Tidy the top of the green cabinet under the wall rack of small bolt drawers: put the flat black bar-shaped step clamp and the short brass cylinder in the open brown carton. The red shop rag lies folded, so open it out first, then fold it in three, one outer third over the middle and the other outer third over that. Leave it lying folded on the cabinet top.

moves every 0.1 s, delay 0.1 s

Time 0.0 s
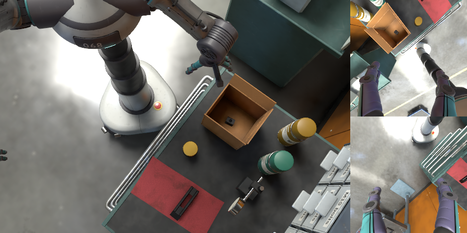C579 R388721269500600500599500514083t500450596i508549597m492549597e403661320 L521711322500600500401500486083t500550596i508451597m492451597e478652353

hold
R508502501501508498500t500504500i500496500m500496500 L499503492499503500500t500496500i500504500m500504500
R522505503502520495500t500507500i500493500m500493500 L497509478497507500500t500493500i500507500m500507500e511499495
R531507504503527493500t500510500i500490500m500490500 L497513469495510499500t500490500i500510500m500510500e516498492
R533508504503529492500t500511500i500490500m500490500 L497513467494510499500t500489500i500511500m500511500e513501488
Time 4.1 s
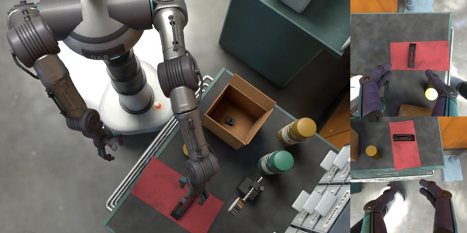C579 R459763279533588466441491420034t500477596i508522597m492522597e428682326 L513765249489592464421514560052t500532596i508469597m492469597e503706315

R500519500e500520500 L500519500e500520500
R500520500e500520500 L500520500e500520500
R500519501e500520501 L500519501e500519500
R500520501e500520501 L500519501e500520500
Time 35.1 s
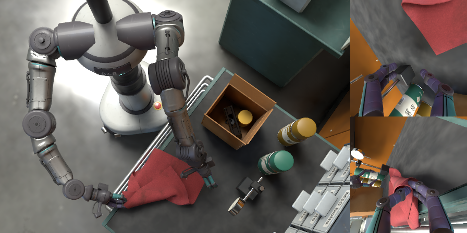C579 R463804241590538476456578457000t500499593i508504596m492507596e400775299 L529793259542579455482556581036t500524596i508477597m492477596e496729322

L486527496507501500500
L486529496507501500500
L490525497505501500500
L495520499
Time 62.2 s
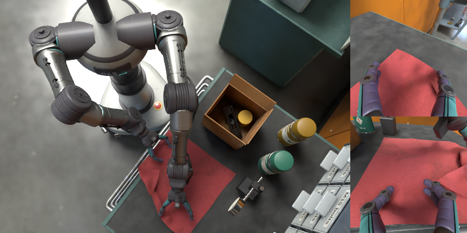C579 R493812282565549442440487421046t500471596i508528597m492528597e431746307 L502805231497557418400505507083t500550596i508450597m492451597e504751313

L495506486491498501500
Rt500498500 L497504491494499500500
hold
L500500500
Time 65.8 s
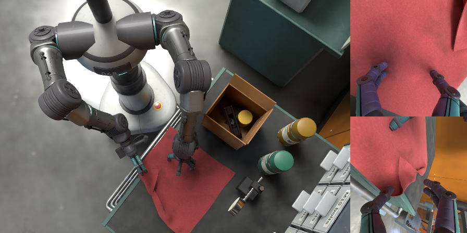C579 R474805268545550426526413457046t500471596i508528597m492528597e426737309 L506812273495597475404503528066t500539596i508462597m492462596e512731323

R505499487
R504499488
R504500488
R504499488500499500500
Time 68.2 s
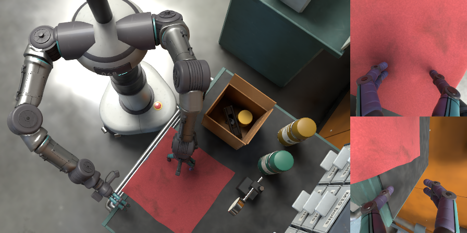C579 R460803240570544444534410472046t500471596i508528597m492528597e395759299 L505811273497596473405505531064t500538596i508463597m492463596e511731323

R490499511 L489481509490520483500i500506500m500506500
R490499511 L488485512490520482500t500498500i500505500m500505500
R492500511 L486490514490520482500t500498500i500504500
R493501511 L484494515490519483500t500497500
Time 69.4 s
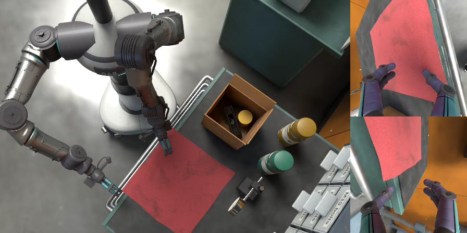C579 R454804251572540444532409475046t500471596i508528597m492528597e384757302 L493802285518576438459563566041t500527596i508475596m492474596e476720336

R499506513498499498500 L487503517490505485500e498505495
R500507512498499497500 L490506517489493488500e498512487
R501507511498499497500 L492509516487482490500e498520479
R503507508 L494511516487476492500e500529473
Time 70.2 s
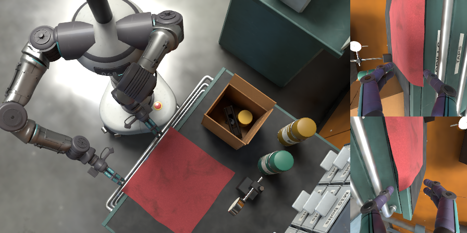C579 R456811259575534443527406479046t500471596i508528597m492528597e382763303 L486810299565539434474592529046t500529596i508472596m492472596e475738321

Le500511496
R501500501
L500500500500500500500
R500500500
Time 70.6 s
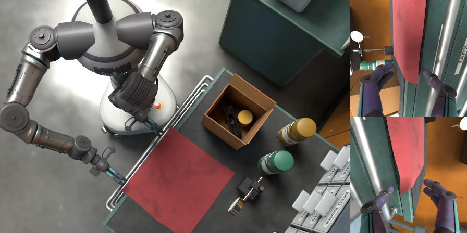C579 R457811260575534443527406479046t500471596i508528597m492528597e383764302 L486812299571534438475594522046t500529596i508472596m492472596e476747317

R500501500 L501501500
R503510497 L505508497e507509495
R508518493 L510516494500500501500t500499500i500501500m500501500e513517491
R512515491500499500500t500505500i500496500m500496500 L513514491m500500501e518515491
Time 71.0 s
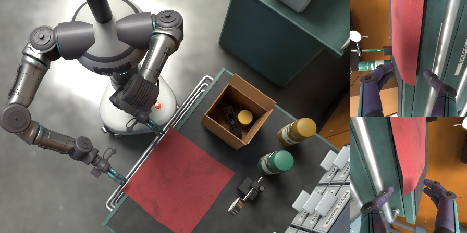C579 R458815259575534443527406479046t500471596i508528597m492528597e384766302 L488815298571534438475594522046t500529596i508472596m492472596e477748316

R512508491t500501500i500499500m500499500 L512507491t500498500i500502500m500502500e519510493
R509502494t500504500i500496500m500496500 L509502494t500499500i500501500m500501500e514504496
R505499497t500504500i500496500m500496500 L505499497t500495499i500504500m500505499
R502498498t500501500i500499500m500499500 L501498499t500499500i500501500m500501500
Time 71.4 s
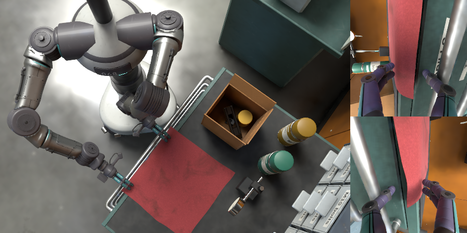C579 R462818255576534444527406480041t500474596i508526597m492526597e389771301 L492818295571534438474594522043t500528596i508473596m492474597e484753313

R500498499t500503500i500497500m500497500 L500497500t500496500i500504500m500504500
R500498501t500505500i500495500m500495500 L500497500t500495500i500505500m500505500
R499497501 Lt500495500m500505500
Rt500505500i500495500m500495500 L499498501t500495500i500505500m500505500
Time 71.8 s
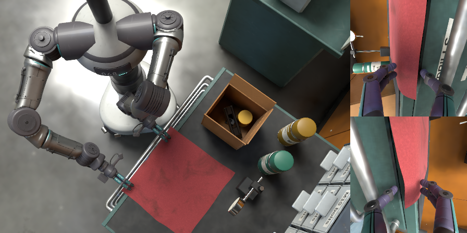C579 R462817255576534444527406479033t500478596i508522597m492522597e390771300 L493817295571534438474594522034t500523596i508477597m492478596e485752313

R500498500t500506500i500495500m500494500 L499497501t500495500i500505500m500504500
R500497500t500506500i500495500m500494500 Lt500495500i500505500m500504500
R500497501t500506500i500495500m500494500 L500498500t500495500i500506500m500504500
R500498501t500505500i500495500m500494500 L500498500t500495500m500504500
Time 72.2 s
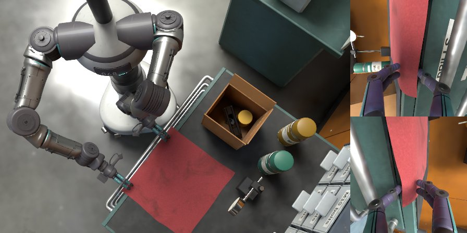C579 R462816255576534444527406480020t500484596i508516597m492516597e389770300 L492816295571534438474594522023t500517596i508482597m492483596e485751313

R500498500t500506500i500495500m500494500 L500498501t500495500i500505500m500505500
R500498500t500505500i500495500m500494500 L500497501t500495500i500505500
R499498501t500505500i500495500m500494500 Lt500495500m500504500
R499498501t500506500i500495500m500494500 L500498500t500495500i500505500m500504500
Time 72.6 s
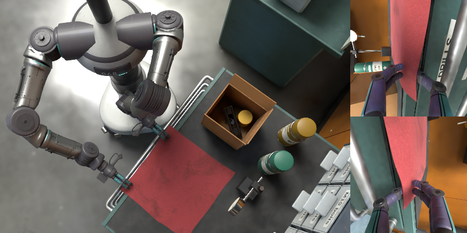C579 R462815255575534444527406479008t500491596i508511597m492509597e389769300 L492815295571534438474594522013t500511596i508488597m492487596e485751314

R500498500t500506500i500495500m500494500 L500498500t500495500i500505500m500504500
Rt500506500i500494500m500494500 Lt500495500m500504500
Rt500506499i500494499m500493499 Lt500495500i500505500m500504500
Rt500507499i500493499m500492498 Lt500495500i500505500m500504500
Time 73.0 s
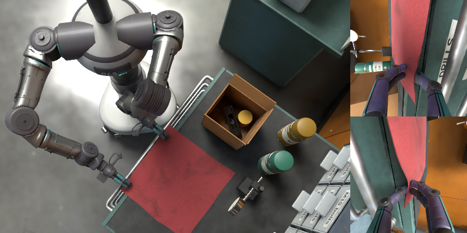C579 R462815255575534444527406480000t500495597i508507598m492506598e389768300 L492815295571534438474594522002t500506596i508493597m492492596e485750314

Ri500492499 Lt500495500i500505500m500504500
Rt500503499m500495498 Lt500494499i500506499m500505500
Rt500505498i500494498m500494498 Lt500494499i500507499m500505500
Rt500510495i500492496m500490496 Lt500495499i500508499m500506500
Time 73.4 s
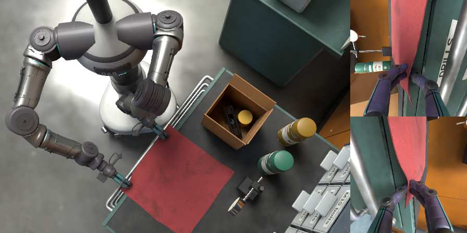C579 R462814255576534444527406480000t500495598i508506599m492506599e389768300 L492815295571534438474594522000t500504597i508494598m492494597e485750314

Rt500515492i500489494m500487494 Lt500497499i500508499m500507499
Rt500517491i500487494m500485493 Lt500497498i500504498m500508499
R500500500i500487494 L500500500t500490496i500508497m500507497
Lt500485493i500511495m500509495
Lt500482490i500513493m500512493
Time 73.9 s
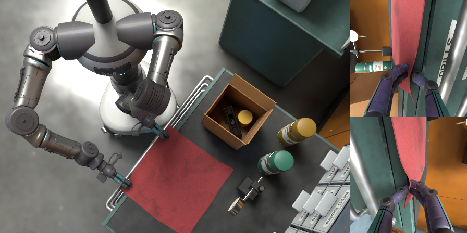C579 R462814255576534444527406480000t500497598i508506598m492505599e389768300 L492814295571534438474594522000t500505598i508496598m492496599e485750314

Lt500483491
hold
Rt500516491 Lt500483491i500513494
R496492504504500505500i500486493m500484492 L496493503504499505500t500483490m500513493
R489482510509500512500t500517490 L491483507510499512500i500514493
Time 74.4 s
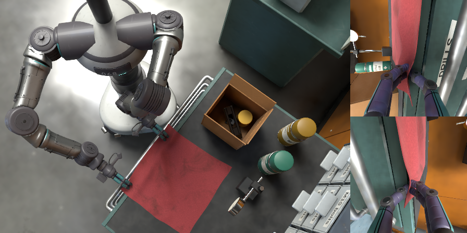C579 R462814255576534444527406480000t500497598i508506598m492505599e389768300 L492814295571534438474594522000t500504598i508496598m492495598e485750314

R487476512512500517500 L489478509512500516500t500483490
R488475510513501518500 L490477508513500517500i500513493
R495477503513501519500 L497479503513500517500
R504479496514500519500 L504481497513500517500
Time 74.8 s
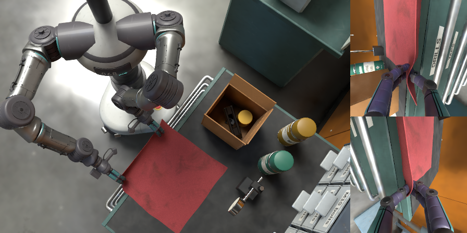C579 R457806260565559452547419465000t500497597i508505598m492505599e394744303 L488806299561558447455581537000t500503597i508497598m492495598e495737317

R511481490514500518500t500516491 L511483493513500517500
R515484488514500518500 L515485489512500517500
R518487486513500518500 L518487486511500515500
R520491485512500516500 L521490484510500513500
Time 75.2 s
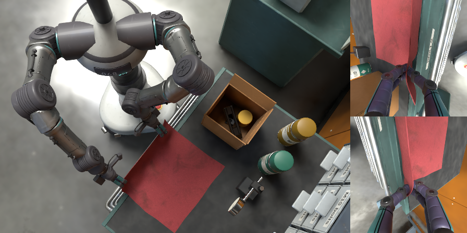C579 R460798256545583467566444450000t500497597i508505598m492505599e414732308 L491799296543581460436558551000t500503597i508497598m492495598e515731325

R522495485507500510500 L523495483507500509500
R524499483501500501500 L524501483
R523506483495500493500 L522507484
R520514484490500487500 L520513485
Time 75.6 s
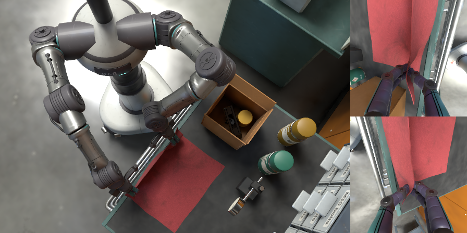C579 R470796250532592476573460445000t500498597i508505598m492505599e428744307 L501797289531590469429543556000t500502597i508497598m492495598e528733331

R518520485488500485500 L518518488
R515524488490500487500 L515521490
R508517492493500492500 L509516493
R502507497
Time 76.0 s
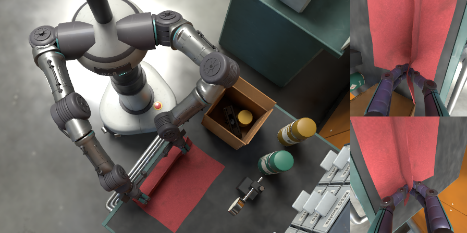C579 R478804243549579463564439453000t500498597i508505598m492504599e429754304 L509805283531590469429543556000t500502597i508497598m492495598e531739329

R500501500 L500501501
R500499500500500499500 L500500501
hold
hold
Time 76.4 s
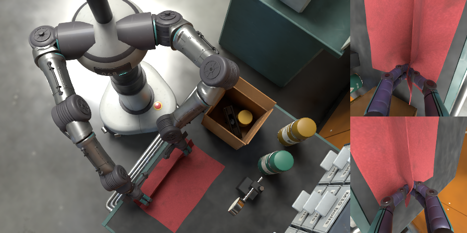C579 R479806242551577461562436454000t500498597i508505598m492504599e428756304 L510806282531590469429544556000t500503597i508497598m492495598e531740329

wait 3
Rt500514492i500488494m500487493 L501499500t500486492i500511494m500512494
R501500500t500505496i500496497m500495496 Lt500495496i500503497m500504497
R501499499t500493499i500505499m500505498 L501500499t500507499i500493499m500495499
R501499499t500488499i500509499m500510498 L501500499t500512499i500489499m500491499
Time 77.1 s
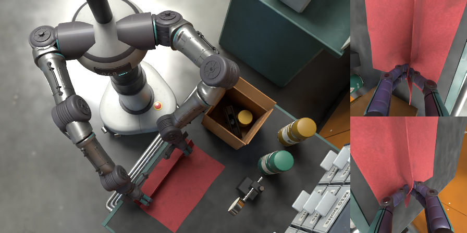C579 R479806242551576461561436454000t500497597i508505597m492505598e428756304 L510806282531590469429544556000t500503597i508496597m492494598e531740329

Rt500487499i500510499m500511499 L501499499t500513499i500489499m500490499
Rt500498500i500500501m500501500 L502499499t500502500i500499500m500501500
R501499500t500499500i500499500m500500501 L503499498t500499500i500501500m500501500
R501497500t500498500i500502500m500502500 L505498497t500502500i500498500m500498500
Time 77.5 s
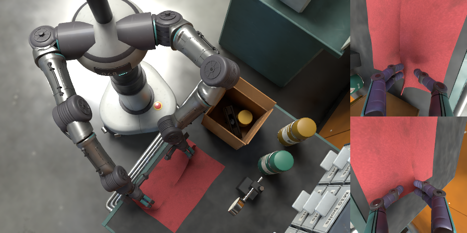C579 R480806242551576461561436454014t500487596i508512597m492512597e429757304 L511806281531590469429544556013t500513596i508488597m492488597e531740329

R497492502t500492500i500507499m500507500 L506498496t500507500i500493500m500492500
R493486505t500499500i500502500m500501500 L505496496t500501500i500499500m500499500
R491482507t500498500i500503500m500502500 L499488501t500502500i500498500m500497500
R491481507t500499500i500502500m500502500 L493479505t500501500i500498500
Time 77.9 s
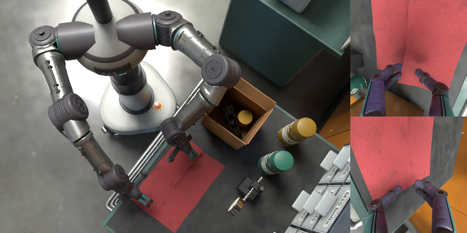C579 R478802243551576461561436454020t500484596i508515597m492515597e427752304 L513805280531590469429544556019t500515596i508485597m492485597e532740329

R490481508t500494500i500506500m500506500 L489474508t500506500i500494500m500494500
R491482507t500491500i500509500m500509500 L488474510t500509500i500491500m500491500
R495489505t500489500i500511500m500511500 L492484507t500511500i500489500m500489500
R498496502i500509500m500509500 L497495502t500509500i500491500m500490500
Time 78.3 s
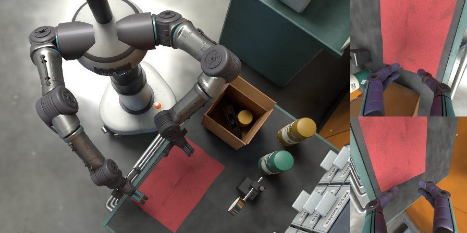C579 R474794246551576461561435454032t500478596i508521597m492521597e423742305 L508794283531590469429544556030t500521596i508480597m492480597e531734333

Lt500506500m500494500
hold
hold
Li500499500e495492501
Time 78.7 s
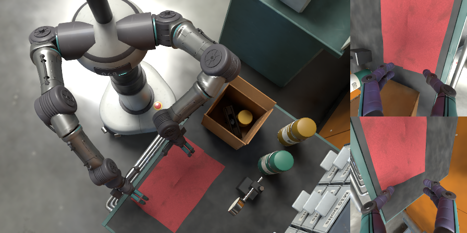C579 R474793246551576461561436454045t500472596i508528597m492528597e422741306 L508794283531590469429544556045t500528596i508473597m492472597e531734333

Le486482502
Le479478503
Le476478504
Le475480503
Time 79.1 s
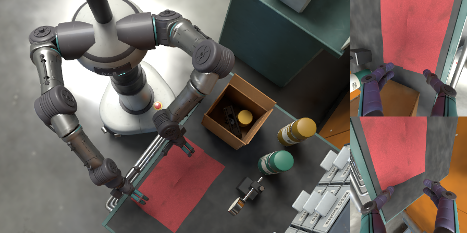C579 R474794246551576461561436454045t500472596i508528597m492528597e422741306 L508794283531590469429544556045t500529596i508472597m492472597e525727333

Le478485502
hold
hold
R499500501 L500500499501502501500
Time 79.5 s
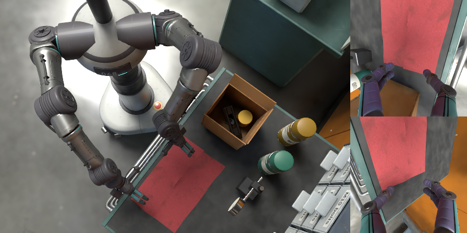C579 R474794246551576461561436454045t500472596i508528597m492528597e422741306 L508794283531590469429544556045t500529596i508472597m492472597e517721334

R494500504498500497500 L497500494506508503500t500504500i500496500m500496500
R488499508496500494500 L493501489511514506500t500507500i500493500m500492500
R485499511495500494500 L492502486513517508500t500510500i500490500m500490500
R485500512495500494500 L493502485513517508500
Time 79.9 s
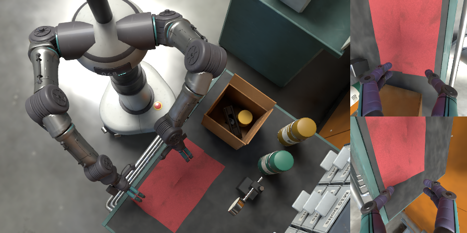C579 R470794249556572458558430457045t500472596i508528597m492528597e418738306 L506794280521595476436532570054t500533596i508468597m492468597e520725333

R486500511495500493500 L493502485513517508500
R486500511495500493500 L492503485513518508500t500499500i500501500m500501500
R486501511495500493500 L492505486513518507500t500501500i500499500m500499500
R486502511495500493500 L492506486511519506500
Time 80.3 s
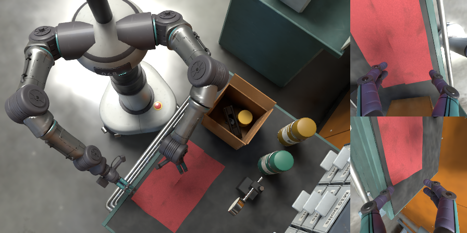C579 R464794254562562453550422463045t500471596i508528597m492528597e405736305 L502796273505600492455509589064t500538596i508463597m492463597e523734326

R487504511495500493500 L492509485507521503500t500504500i500496500m500496500
R487505511495500493500 L492511485502523501500t500502500i500498500m500498500
R487505511495500493500 L492513486500523500500t500504500i500496500m500495500
R488506511495500494500 L492514487500523500500t500501500i500499500m500499500
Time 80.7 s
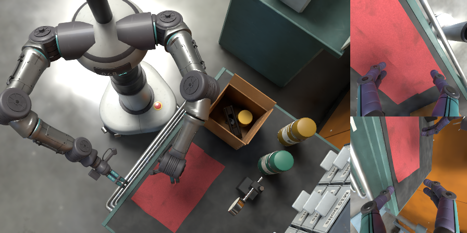C579 R459795258568553449542415468045t500471596i508528597m492528597e392740305 L499799268500600500481500598069t500541596i508460597m492460597e518744319

R489507511495500494500 L493515489500519500500t500504500i500496500m500496500
R489507511495500493500 L495516492500514500500t500504500i500496500m500496500
R488507511495499493500e474527504 L497516496499508500500
R489507510495500494500e475525506 L499515499
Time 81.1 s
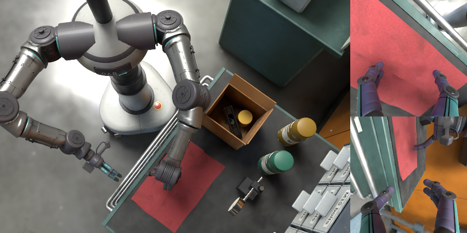C579 R454798263573540445532408476045t500471596i508528597m492528597e382748305 L496807263500600501511499599078t500545596i508456597m492455597e512751315

R493504506497500496500e487515504 L500509500
Re497505501
hold
hold
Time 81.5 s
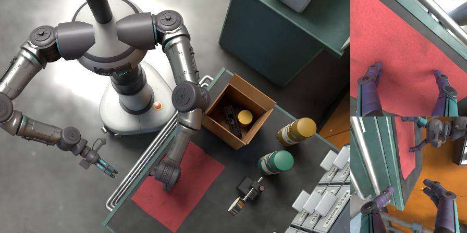C579 R451799265575534444528406479045t500471596i508528597m492528597e375755307 L496810262500600500512500599081t500546596i508455597m492454597e512754314

hold
L500501500
L500502500
L500503501
L500503501
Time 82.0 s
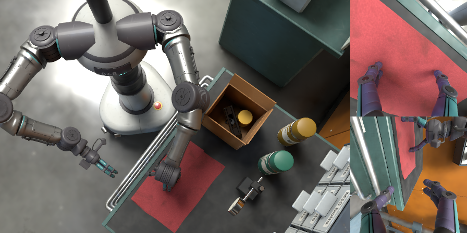C579 R451799265575535444528406479045t500471596i508528597m492528597e375755307 L496811262500600500512500599081t500546596i508455597m492454597e512754314

L500503500
L500504500501499500500m500501500
L501504500501493500500
L502503500500485500500t500499500i500501500
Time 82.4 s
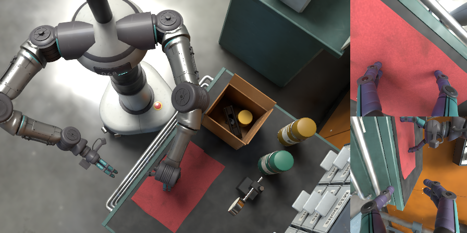C579 R451799265575534444528406479045t500471596i508528597m492528597e375755307 L496812263500600500510500600082t500547596i508454597m492454597e512755314

L503503500500482500500m500502500
L502503500501481500500t500498500
L502503499501481500500
L502503499501481499500i500502500
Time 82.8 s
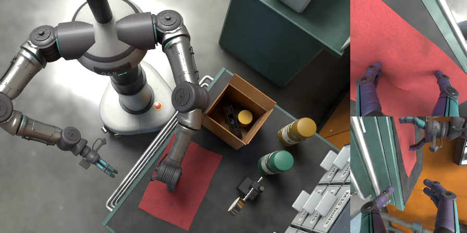C579 R451799265575535444528406479045t500471596i508528597m492528597e375755307 L497812262500600500484500599082t500547596i508454596m492454596e512754314

L502503500501481499500i500502501m500502501
L503504500500481500500t500498501
L503504500500481500500i500503502m500503501
L502503500501481500500
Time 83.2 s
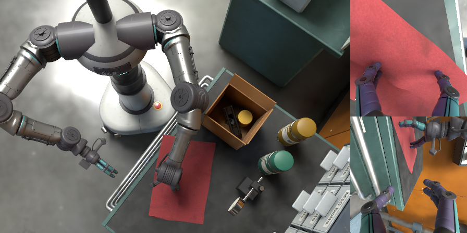C579 R451799265575534444528406479045t500471596i508528597m492528597e375755307 L498812262500600500457501590082t500547595i508454596m492454596e511754314

L502504499501481500500t500497501
L502504499501481500500m500503501
L502504500501481500500
L502504500501481501500i500504501
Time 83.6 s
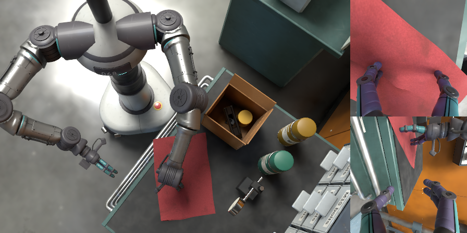C579 R451799265575535444528406479045t500471596i508528597m492528597e375755307 L498812261500600500434500575081t500546596i508454596m492454596e511755314

L502504500500481501500
L502504500500481500500
L502503500501481500500
L502503500501481500500
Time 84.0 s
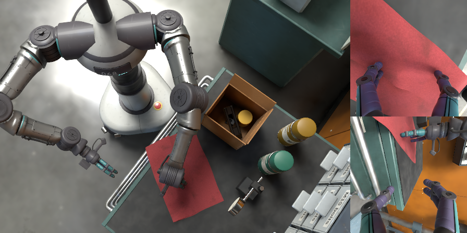C579 R451799265575535444528406479045t500471596i508528597m492528597e375755307 L499812261500600499416501554080t500546596i508455597m492455597e511754314

L502504500501481500500m500502501
L502504500501481501500
L502504500501481501500
L502504500501481500500t500498501i500502502
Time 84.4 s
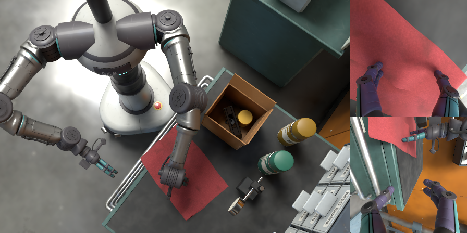C579 R451799265575535444528406479045t500471596i508528597m492528597e375755307 L500812261500600500404500528079t500546596i508455597m492455597e510755313

L502504500500481500500
L502504501500481501500
L502504501501481501500i500502501
L502504501501481501500
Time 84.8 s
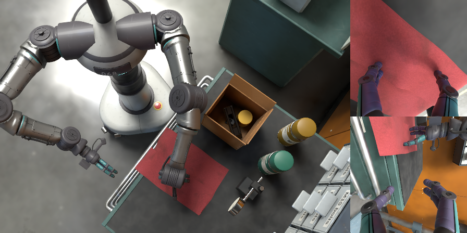C579 R451799265575534444528406479045t500471596i508528597m492528597e375755307 L500812261500600499400500501080t500546596i508454597m492455597e510754313

L501504501500481501500i500503501
L501503501500481501500
L502503501501481501500
L501504500501481501500
